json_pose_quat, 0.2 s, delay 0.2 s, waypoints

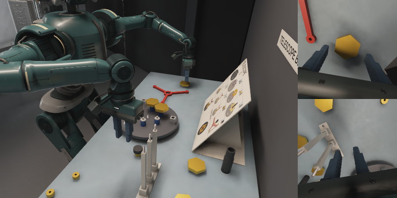R 397 -321 981, 1 -2 -100, -99 17 -1, 26. L 447 440 863, 0 -1 -100, -29 96 0, 78. Base. Camera 622 -753 1382, -28 82 -50, 94 33 1
{"right": {"position": [0.397, -0.321, 0.981], "rotation": [0.002, 0.645, -0.764, 0.009], "gripper": 0.026}, "left": {"position": [0.447, 0.440, 0.863], "rotation": [0.001, 0.147, -0.989, 0.002], "gripper": 0.078}, "base": [0.000, 0.000, 0.000]}

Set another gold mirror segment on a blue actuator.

{"right": {"rotation": [0.001, 0.650, -0.760, 0.007]}, "left": {"position": [0.448, 0.440, 0.826]}}
